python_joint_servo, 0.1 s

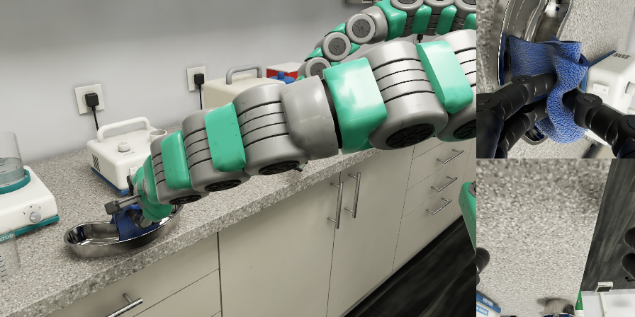R joints -28 5 30 23 -41 16 -129, 634 -59 57, 25 44 -86, -86 51 1, 110, tips 0 -64 145, 12 63 147, -12 63 146. L joints -10 12 28 15 9 16 103, 818 331 99, 65 -44 -62, 51 -34 79, 3, tips 0 13 145, 12 -7 147, -12 -7 147. Camera 426 856 473, 31 -86 -41, -94 -33 -2
right.servo_j([-0.484, 0.090, 0.517, 0.405, -0.707, 0.278, -2.247])
right.gripper.move(0.110)
right.move_thumb(0.000, -0.064, 0.145)
right.move_index(0.012, 0.063, 0.147)
right.move_middle(-0.012, 0.063, 0.146)
left.servo_j([-0.180, 0.212, 0.485, 0.257, 0.159, 0.283, 1.797])
left.gripper.move(0.003)
left.move_thumb(0.000, 0.013, 0.145)
left.move_index(0.012, -0.007, 0.147)
left.move_middle(-0.012, -0.007, 0.147)

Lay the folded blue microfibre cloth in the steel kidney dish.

left.servo_j([-0.193, 0.220, 0.488, 0.253, 0.173, 0.284, 1.789])
left.gripper.move(0.000)
left.move_thumb(0.000, -0.012, 0.133)
left.move_index(0.012, 0.013, 0.137)
left.move_middle(-0.012, 0.013, 0.137)
